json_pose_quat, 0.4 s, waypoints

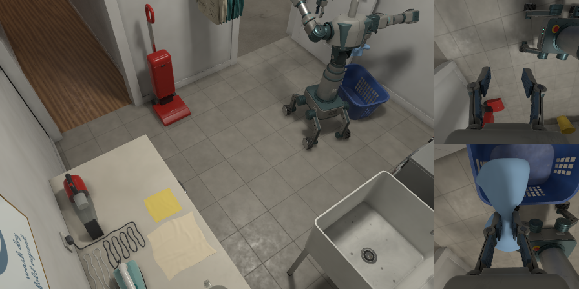R 284 -459 635, -1 0 -100, -100 0 1, 16. L 434 -23 924, 0 -1 -100, -100 0 0, 54. Base. Camera -1594 1528 2310, 57 -19 -80, -31 -95 0
{"right": {"position": [0.284, -0.459, 0.635], "rotation": [0.004, 0.706, -0.708, -0.005], "gripper": 0.016}, "left": {"position": [0.434, -0.023, 0.924], "rotation": [0.002, 0.707, -0.708, 0.001], "gripper": 0.054}, "base": [0.000, 0.000, 0.000]}

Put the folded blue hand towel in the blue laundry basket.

{"right": {"position": [0.251, -0.502, 0.504], "rotation": [0.004, 0.702, -0.713, -0.002], "gripper": 0.008}}
